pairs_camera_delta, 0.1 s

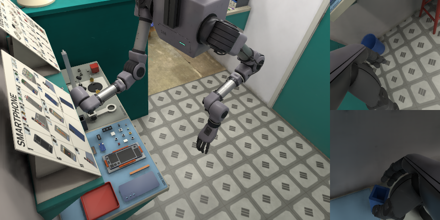R -534 104 1133, -15 95 27, -98 -18 10, 50, tips 15 14 125, 23 79 126, 5 80 125, -11 40 66, -27 38 59. L 226 166 1269, 26 53 80, 75 -64 18, 96, tips 15 12 123, 26 -105 124, 5 -106 125, -16 -106 122, -40 -102 103. Base. Camera 1857, 5 -68 -73

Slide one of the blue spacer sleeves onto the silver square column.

R: position x=+0 y=+7 z=+4 rotation rx=-0.2 ry=+0.0 rz=-0.7 thumb thumb_x=+0 thumb_y=+0 thumb_z=+0 index index_x=+0 index_y=+0 index_z=+0 middle middle_x=+0 middle_y=-1 middle_z=+0 ring ring_x=+0 ring_y=+0 ring_z=+0 little little_x=+0 little_y=+0 little_z=+0
